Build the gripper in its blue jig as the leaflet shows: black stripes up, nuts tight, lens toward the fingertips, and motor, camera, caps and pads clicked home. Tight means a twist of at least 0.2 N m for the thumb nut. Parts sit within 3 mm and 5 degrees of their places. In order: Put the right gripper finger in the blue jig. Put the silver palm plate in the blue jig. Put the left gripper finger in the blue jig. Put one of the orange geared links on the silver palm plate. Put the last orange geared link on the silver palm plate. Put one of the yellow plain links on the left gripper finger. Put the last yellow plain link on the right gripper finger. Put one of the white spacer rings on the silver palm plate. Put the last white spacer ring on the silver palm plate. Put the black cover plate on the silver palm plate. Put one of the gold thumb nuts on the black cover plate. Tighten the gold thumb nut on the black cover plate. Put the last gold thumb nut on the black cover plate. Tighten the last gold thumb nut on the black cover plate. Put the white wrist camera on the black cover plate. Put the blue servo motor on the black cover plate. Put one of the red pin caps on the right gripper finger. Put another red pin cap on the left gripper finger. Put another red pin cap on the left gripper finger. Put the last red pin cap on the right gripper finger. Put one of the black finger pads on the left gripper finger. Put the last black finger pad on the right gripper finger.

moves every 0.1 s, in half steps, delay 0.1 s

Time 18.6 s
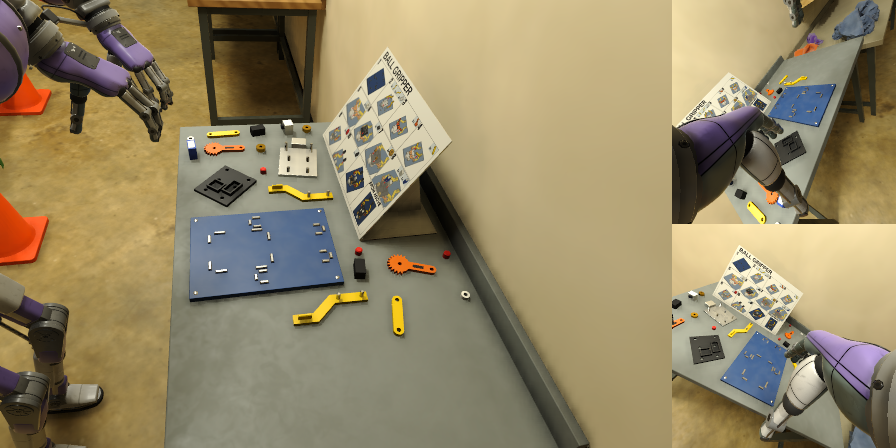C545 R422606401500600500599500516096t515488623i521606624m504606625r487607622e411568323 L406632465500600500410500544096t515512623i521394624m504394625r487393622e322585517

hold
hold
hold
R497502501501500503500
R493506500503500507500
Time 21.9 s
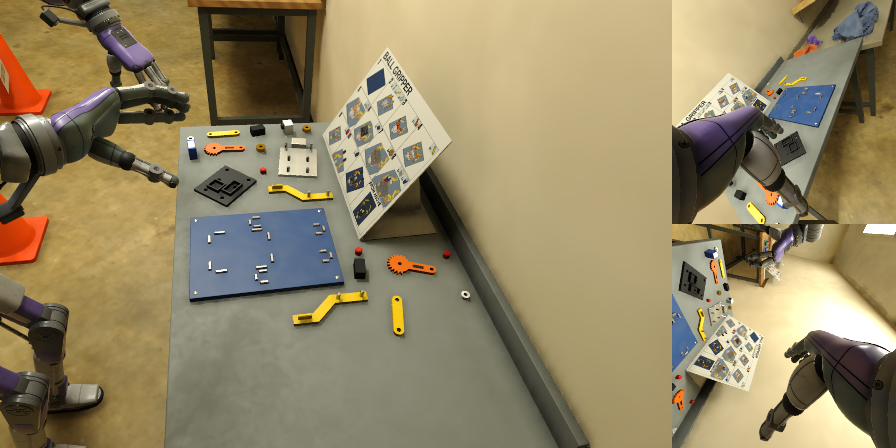C545 R454598366586550512502474596096t515488623i521606624m504606625r487607622e373581274 L406632465500600500410500544096t515512623i521394624m504394625r487393622e322585517

R469598421518548580500
R455588434516542573500
R449576444512536568500
R442566454511532563500
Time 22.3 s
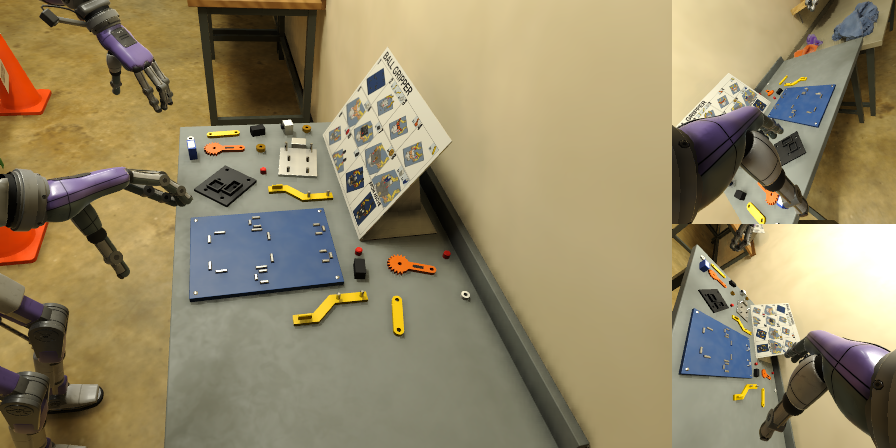C545 R444619350546589498547477585096t515488623i521606624m504606625r487607622e366583271 L406632465500600500410500544096t515512623i521394624m504394625r487393622e322585517

R443552464509528554500
R447540471508524546500
R454532479506520538500
R461524486506514531500
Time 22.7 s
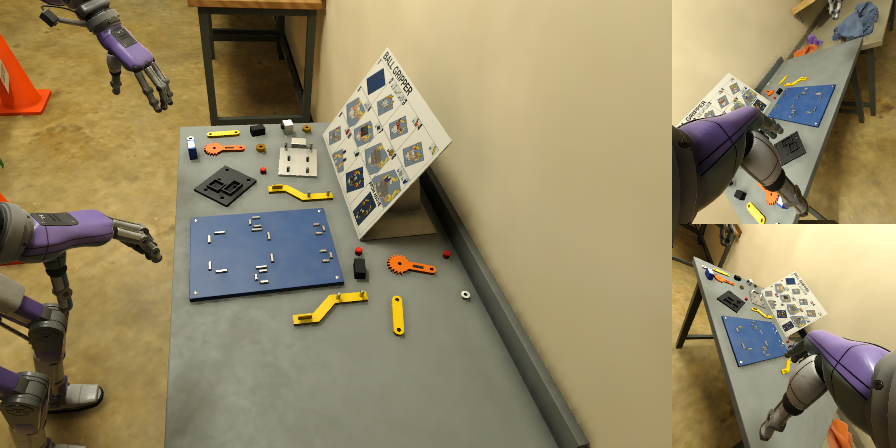C545 R431629343512599498568493573096t515488623i521606624m504606625r487607622e361584269 L406632465500600500410500544096t515512623i521394624m504394625r487393622e322585517

R471516490503510524500
R481508492502506516500
R492504497
hold
